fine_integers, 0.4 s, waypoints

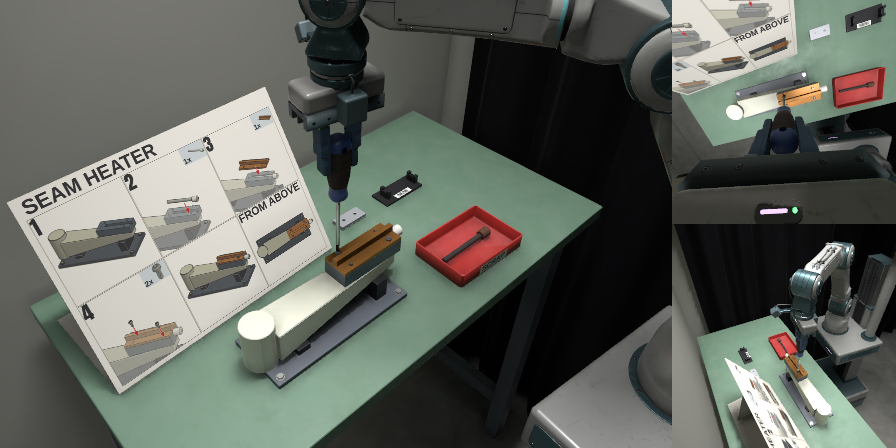R 471 343 279, 0 0 -100, -6 -100 0, 31. Camera -62 712 730, 62 -43 -66, -57 -82 -1
47102,34271,27882,31389,-995,36,3116

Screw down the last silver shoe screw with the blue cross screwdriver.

47162,34203,27919,28114,13895,-50,2137
